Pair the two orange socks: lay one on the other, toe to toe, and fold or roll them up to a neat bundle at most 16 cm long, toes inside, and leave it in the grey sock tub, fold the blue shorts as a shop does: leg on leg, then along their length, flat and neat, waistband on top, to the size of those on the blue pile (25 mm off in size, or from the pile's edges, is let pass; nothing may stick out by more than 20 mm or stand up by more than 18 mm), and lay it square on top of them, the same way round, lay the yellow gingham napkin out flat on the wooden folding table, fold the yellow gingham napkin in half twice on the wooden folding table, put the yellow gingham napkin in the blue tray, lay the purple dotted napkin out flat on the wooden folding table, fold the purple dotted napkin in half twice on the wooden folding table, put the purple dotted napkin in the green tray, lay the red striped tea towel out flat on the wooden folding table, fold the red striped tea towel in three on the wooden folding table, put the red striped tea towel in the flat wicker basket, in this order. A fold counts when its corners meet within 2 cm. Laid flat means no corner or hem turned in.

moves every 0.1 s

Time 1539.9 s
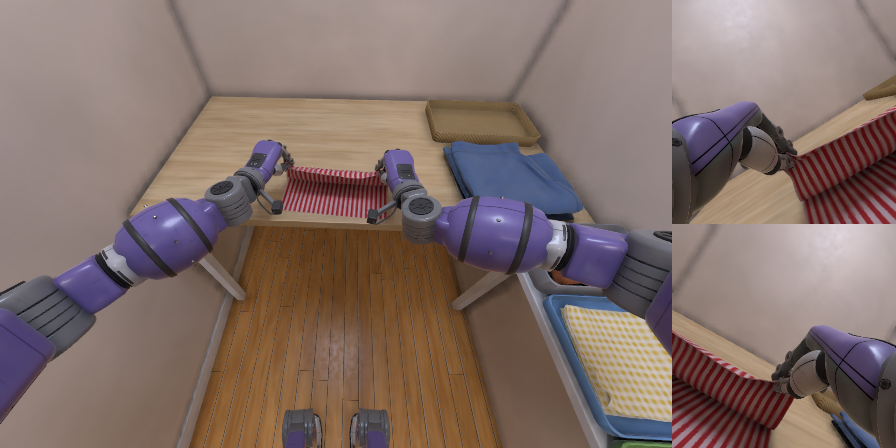C554 R529602367488573568501432573000t516541625i525551626m504548626r490543556e597563277 L468602374522573564486568428000t515459625i526450626m509448627r490457555e407576266 E500554

R501487513496500500500 L502487513496500501500
R501487514496500500500 L502486513496500501500
R501487514495500501500 L501487513495500500500
R502488514495500501500 L501487514495500500500
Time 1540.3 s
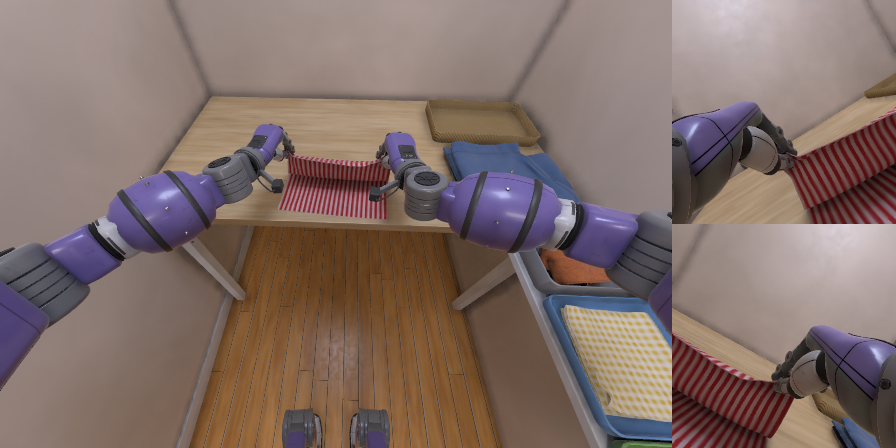C554 R530597373487577563501437578000t516541625i525551626m504548626r490543556e596559280 L469597379521577560486563423000t515459625i526450626m509448627r490457555e407568273 E500554

R502488514495500500500 L501487514495500501500
R502487514495500500500e498484510 L502487514495500501500
R502487514495500501500e498483510 L502487513495500501500
R502488514495500501500 L502488513495500500500
